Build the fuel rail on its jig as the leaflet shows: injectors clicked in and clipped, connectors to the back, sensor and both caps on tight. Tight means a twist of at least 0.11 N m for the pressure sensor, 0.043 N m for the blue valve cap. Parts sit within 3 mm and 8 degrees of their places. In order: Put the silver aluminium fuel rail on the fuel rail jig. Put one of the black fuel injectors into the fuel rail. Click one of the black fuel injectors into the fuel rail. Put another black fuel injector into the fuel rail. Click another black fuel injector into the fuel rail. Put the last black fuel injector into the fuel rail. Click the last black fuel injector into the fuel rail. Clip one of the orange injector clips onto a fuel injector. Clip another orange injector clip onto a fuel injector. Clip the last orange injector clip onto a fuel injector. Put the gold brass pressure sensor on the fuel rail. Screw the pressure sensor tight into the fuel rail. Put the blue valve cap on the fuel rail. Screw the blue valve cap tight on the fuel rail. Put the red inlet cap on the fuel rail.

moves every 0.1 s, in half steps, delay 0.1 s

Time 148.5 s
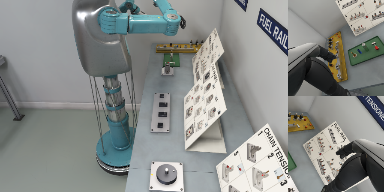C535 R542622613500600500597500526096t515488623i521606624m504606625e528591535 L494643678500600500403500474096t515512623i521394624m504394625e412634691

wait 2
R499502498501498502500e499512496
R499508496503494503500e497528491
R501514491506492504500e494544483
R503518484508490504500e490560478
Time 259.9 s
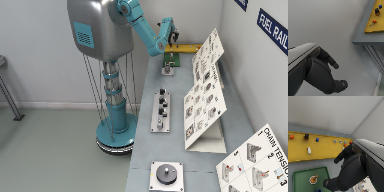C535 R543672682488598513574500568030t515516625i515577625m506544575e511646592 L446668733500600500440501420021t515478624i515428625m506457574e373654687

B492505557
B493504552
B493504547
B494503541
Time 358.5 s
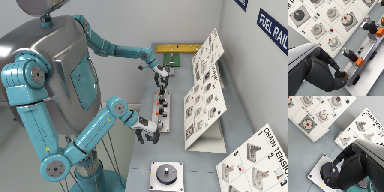C535 R494668408500600500600500491022t515521624i515573625m506543574e417648369 L516687538499600499402499521012t516472624i516434625m507458571e424639566

L501500502503384501500m500500502
L501500502503384501500m499500502
L500500500504384501500
L500502500504384501500m500499501e558522388
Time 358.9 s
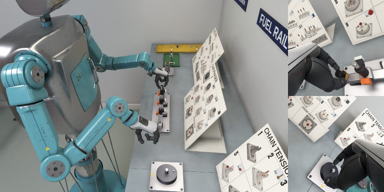C535 R494668408500600500600500491022t515521624i515573625m506543574e417648369 L516687539499600498412499452012t515472624i516434625m507458572e425649548

L499500498503384501500m500499501e572502404
L499500498503386501500m500499501
L501500497503386503500
L501500497503386503500
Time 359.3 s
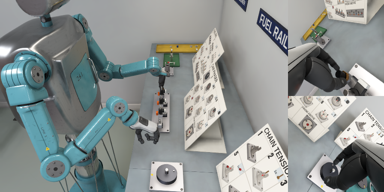C535 R494668408500600500600500491022t515521624i515573625m506543574e417648369 L516687539501600499486499401012t515473624i516434625m506457574e443649523

L499498496503414503500
L498498494501460504500
L497498497501490502500
L499500498
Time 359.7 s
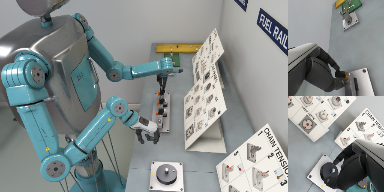C535 R494668408500600500600500491022t515521624i515573625m506543574e417648369 L516687539500600500534500406012t515473624i516434625m506457574e452645516

hold
hold
hold
Li500499500
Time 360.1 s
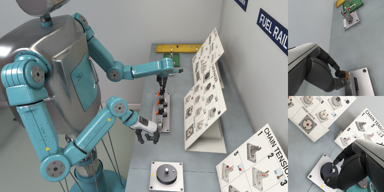C535 R494668408500600500600500491022t515521624i515573625m506543574e417648369 L516687538500600500534500406012t515473624i516434625m506457574e452644516

Lt500495500i500503500
L500500500
L500500500500502500500
Lt500496500i500503500
Lt500496500i500503500
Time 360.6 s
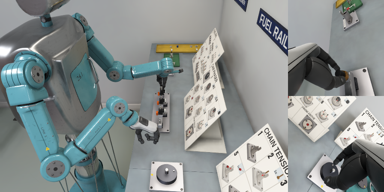C535 R494668408500600500600500491022t515521624i515573625m506543574e417648369 L516687538500600500533500406007t516468624i516436625m506457574e452645516

L501500502500508500500t500501500i500504500
L501502502500546500500t500497499i500502499
L499502503500588500500t500491497i501507498m500500498
L498500501500610500500t501485495i502512496m500500497
